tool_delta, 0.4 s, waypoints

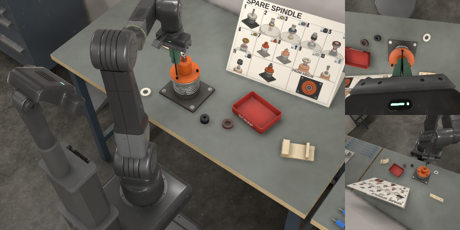R -86 1139 1148, 0 100 -1, -87 0 49, 4. Base. Camera 1349, -7 78 62, 100 9 0

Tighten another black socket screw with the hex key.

R502504500500500395496 B500500500
